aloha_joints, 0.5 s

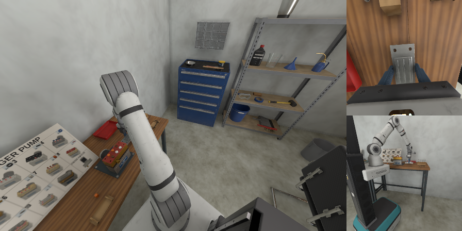R joints 15 36 105 0 39 55, 572 -137 839, 0 0 -100, -94 -34 0, 56. Torso joints 455. Base. Head -51 40. Camera -22 84 1496, 48 -59 -65, -77 -63 0
[0.261, 0.634, 1.824, 0.001, 0.686, 0.964, 0.51, 0.455, 0.000, 0.000, 0.000, -0.886, 0.701]

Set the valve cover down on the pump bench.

[0.262, 0.669, 1.836, -0.001, 0.638, 0.966, 0.42, 0.455, 0.000, 0.000, 0.000, -0.886, 0.701]
